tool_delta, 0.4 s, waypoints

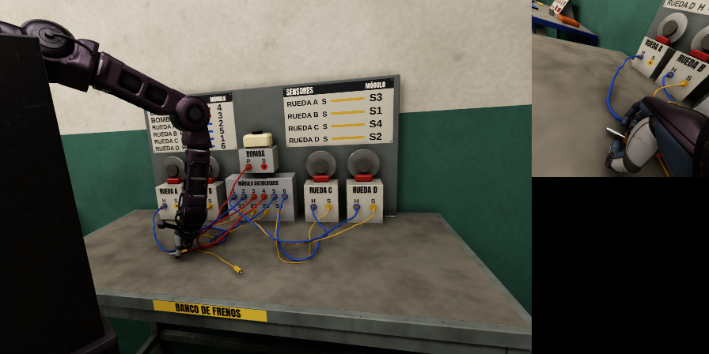R -311 423 855, -31 95 -6, -28 -3 96, 15, tips 14 20 91, 14 59 92, 5 36 62, -8 34 56, -18 33 50. Base. Camera 423, -2 22 97, 100 7 0

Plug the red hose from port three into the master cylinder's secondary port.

R505499503501501499501t500500500i500499501m500500501r500499500l500500500 B500500500
